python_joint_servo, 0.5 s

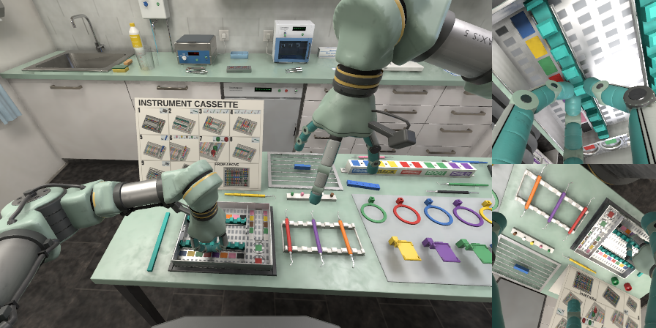R joints 107 36 -78 110 -119 134 118, 425 -154 294, 0 0 -100, 0 100 0, 142, tips 0 -82 147, 71 41 147, -71 41 147. L joints 69 28 -80 114 -147 118 46, 425 87 20, 1 -2 -100, 100 5 1, 7, tips 0 20 147, 8 -4 146, -5 -4 146. Torso joints 410. Base. Head 0 40. Camera 111 0 571, 76 0 -65, 0 -100 0
right.servo_j([1.863, 0.626, -1.353, 1.914, -2.075, 2.339, 2.067])
right.gripper.move(0.142)
right.move_thumb(0.000, -0.082, 0.147)
right.move_index(0.071, 0.041, 0.147)
right.move_middle(-0.071, 0.041, 0.147)
left.servo_j([1.201, 0.494, -1.399, 1.985, -2.571, 2.051, 0.806])
left.gripper.move(0.007)
left.move_thumb(0.000, 0.020, 0.147)
left.move_index(0.008, -0.004, 0.146)
left.move_middle(-0.005, -0.004, 0.146)
torso.move(0.410)
base.move(0.000, 0.000, 0.000)
head.move(-0.001, 0.700)

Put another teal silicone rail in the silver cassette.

left.gripper.move(0.016)
left.move_thumb(0.000, 0.025, 0.147)
left.move_index(0.012, -0.006, 0.146)
left.move_middle(-0.009, -0.007, 0.146)
